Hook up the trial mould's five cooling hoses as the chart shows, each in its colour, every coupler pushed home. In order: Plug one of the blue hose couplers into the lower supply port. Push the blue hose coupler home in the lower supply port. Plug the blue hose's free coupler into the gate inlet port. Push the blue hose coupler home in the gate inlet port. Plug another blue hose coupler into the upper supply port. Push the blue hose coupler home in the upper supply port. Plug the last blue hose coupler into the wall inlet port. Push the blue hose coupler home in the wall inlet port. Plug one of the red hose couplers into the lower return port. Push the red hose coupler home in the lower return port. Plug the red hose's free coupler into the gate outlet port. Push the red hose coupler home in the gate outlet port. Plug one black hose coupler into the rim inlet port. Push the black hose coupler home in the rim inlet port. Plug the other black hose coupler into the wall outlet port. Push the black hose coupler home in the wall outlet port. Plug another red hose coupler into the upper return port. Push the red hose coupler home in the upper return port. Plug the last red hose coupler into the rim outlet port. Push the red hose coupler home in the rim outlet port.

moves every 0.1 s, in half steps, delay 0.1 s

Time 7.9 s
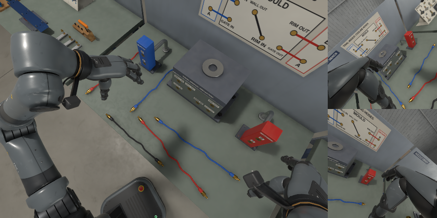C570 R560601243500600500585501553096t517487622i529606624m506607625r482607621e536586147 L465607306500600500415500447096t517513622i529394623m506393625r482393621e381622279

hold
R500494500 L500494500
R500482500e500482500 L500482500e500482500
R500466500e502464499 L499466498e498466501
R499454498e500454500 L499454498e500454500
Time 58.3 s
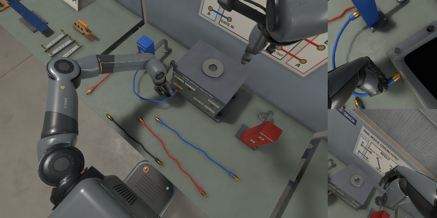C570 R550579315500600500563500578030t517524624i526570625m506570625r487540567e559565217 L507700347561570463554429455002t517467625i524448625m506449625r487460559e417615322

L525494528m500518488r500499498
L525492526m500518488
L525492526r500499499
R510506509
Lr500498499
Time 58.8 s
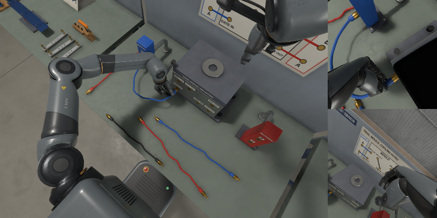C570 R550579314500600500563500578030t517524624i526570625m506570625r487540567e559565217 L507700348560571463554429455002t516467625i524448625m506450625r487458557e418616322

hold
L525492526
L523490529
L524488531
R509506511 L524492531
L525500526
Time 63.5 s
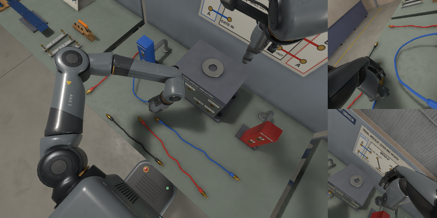C570 R551580315500600499563501578030t517524624i526570625m506570625r487540567e559565217 L494689324521596518592474528031t517477624i526430625m506430625r487460566e429606323

L502528475488452523500
L501538482485452522500
L500542485485452520500
L500548480487460515500
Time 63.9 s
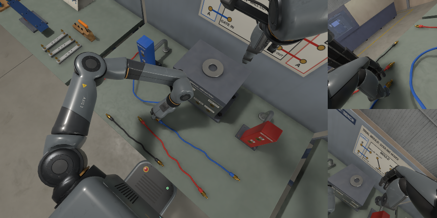C570 R551580315500600500563501578030t517524624i526570625m506570625r487540567e559565217 L493694317497599512579495562031t517477624i526430625m506430625r487460566e439612323

L497552473489472509500
L497544473493484503500
L498532479
L498516490
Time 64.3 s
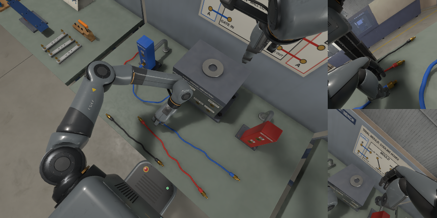C570 R551580316500600499563501578030t517524624i526570625m506570625r487540567e559565217 L493705312487599502562507578031t517477624i526430625m506430625r487460566e442622323

hold
L500500500500500500500
hold
Lt500498500i500502500m500502500
L500504500t500497500i500501500
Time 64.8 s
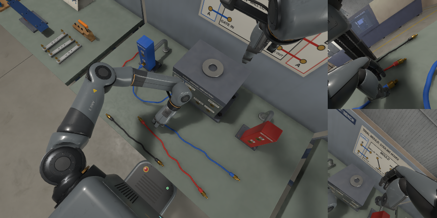C570 R551580315500600499563501578030t517524624i526570625m506570625r487540567e559565217 L492707311487599501562507578031t517477624i526430625m506430625r487460566e442623322

L499508503500498500500t500499500
L499510503500496500500t500495499i500502500m500503499
R500500500 L499510503501496502500t501483495i499509498m500508497r500500498
L499512503501496502500t500497499i500502499m500502499r500499500
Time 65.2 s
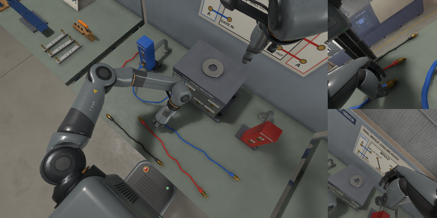C570 R551580315500600499563501578030t517524624i526570625m506570625r487540567e559565217 L492709311487599501561507579024t517473623i525432625m506433624r487460566e442624322

L500512504500496500500t501489497i500505498m500505498r500500498
L499510503500496500500t499508502i500497501m500497501r500500501
L498510501m500498501
L500510500t499509503
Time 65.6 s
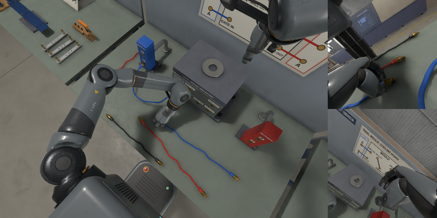C570 R551580315500600499563501578030t517524624i526570625m506570625r487540567e559565217 L492711312486599501558507581014t517467622i525436624m506436623r487460566e442625322

L500510500t500504501r500500501
L500510500
L500512500
L497500499
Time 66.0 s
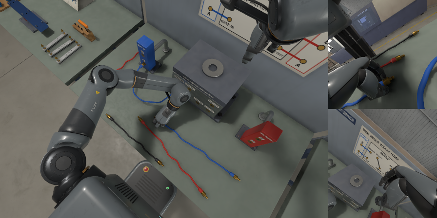C570 R551580315500600500563501578030t517524624i526570625m506570625r487540567e559565217 L492713312486599501558507581022t517472623i525434624m506435624r487460567e443626322

hold
hold
hold
hold
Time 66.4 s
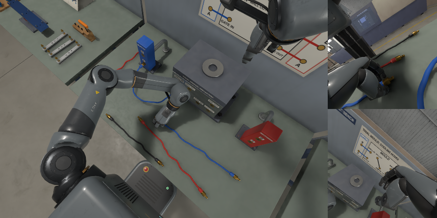C570 R551580315500600499563501578030t517524624i526570625m506570625r487540567e559565217 L492713312486599501558507581022t517473623i525434624m506435624r487460567e442626322

hold
Lt500496500i500503500m500503500
Lt500495500i500504500m500504500
hold
Lt500496500i500504500m500504500
Lt500496499i500501500m500501500
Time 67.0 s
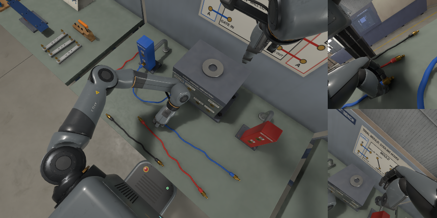C570 R551580315500600499563501578030t517524624i526570625m506570625r487540567e559565217 L492713312486599501558507581016t517470624i525437625m506437624r487460567e442626322

Lt502482494i499508497m500507497r500500498
L500500500t504469486i499515494m500513493r500500497
Lt505465483i499518493m500517491
Li498519493r500500497
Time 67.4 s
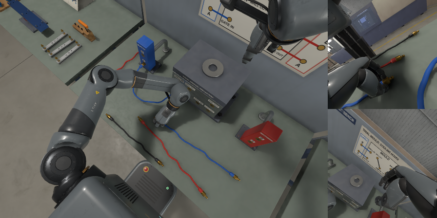C570 R551580315500600499563501578030t517524624i526570625m506570625r487540567e559565217 L492713312486599501558507581012t517467623i525438624m506438624r487460565e442626322

Lm500517492r500500497
L500496500
L500486500r500500497
L500468500
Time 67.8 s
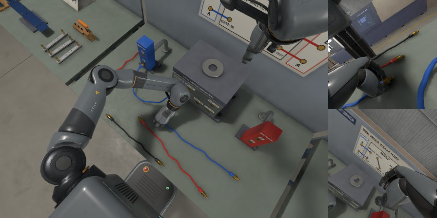C570 R551580315500600499563501578030t517524624i526570625m506570625r487540567e559565217 L492713312486599501558507581011t517466623i525437625m506438624r487460562e442626322

L500446500502502499500
L498426501505510496500i498520492m500518491r500499497
L494414502509526492500
L486418513514538487500
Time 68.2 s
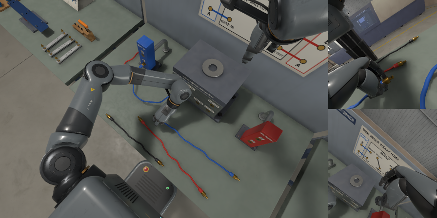C570 R551580316500600499563501578030t517524624i526570625m506570625r487540567e559565217 L492702312488599503561505579011t517466623i525437625m506438624r487460559e439620323

L469446533515544485500
L457474551514546483500r500499499
L452492560514546481500
L450496561511548480500
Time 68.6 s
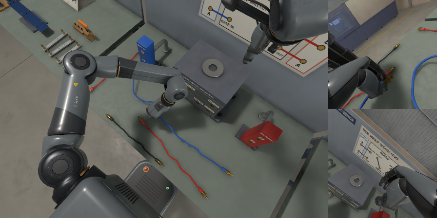C570 R551580315500600500563501578030t517524624i526570625m506570625r487540567e559565217 L486689319503599516582488556011t517466623i525438625m506438624r487459557e429608323

L448496562508548479500
L450492561508546477500
L452490560505546476500
L452488560502546475500
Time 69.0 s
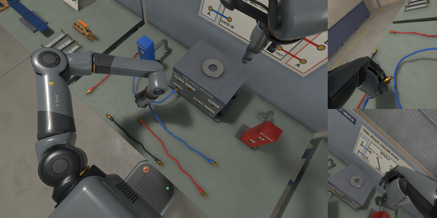C570 R551580316500600499563501578030t517524624i526570625m506570625r487540567e559565217 L476688333526595519593470522011t517466623i525438625m506438624r487458556e410602320

L451488563500546474500
L453486562498548475500
L454484564498548475500
L454484564495548474500
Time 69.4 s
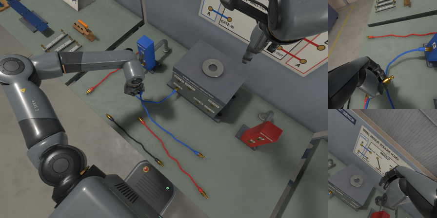C570 R551580315500600499563501578030t517524624i526570625m506570625r487540567e559565217 L467685347548588506588453489011t517466623i525438625m506438624r486458556e392599310

L454484566491546475500
L454484570490546476500
L453486577490546476500t504468485r500499500
L454492581489540481500
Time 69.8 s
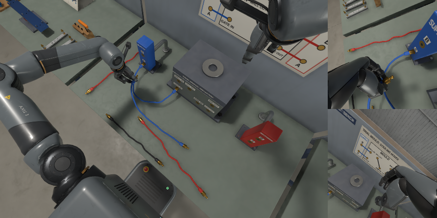C570 R551580315500600500563500578030t517524624i526570625m506570625r487540567e559565217 L457681360561578482569438464011t517466623i525438625m506438624r487458556e383598303

L467502575493526488500e527516527
L487512560497512493500
L503514538
L506514515
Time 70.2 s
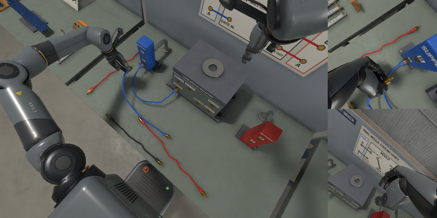C570 R551580316500600499563500578030t517524624i526570625m506570625r487540567e559565217 L450681377563570465554429455011t517466623i525438625m506438624r486457556e389602309

L506506504
hold
hold
hold
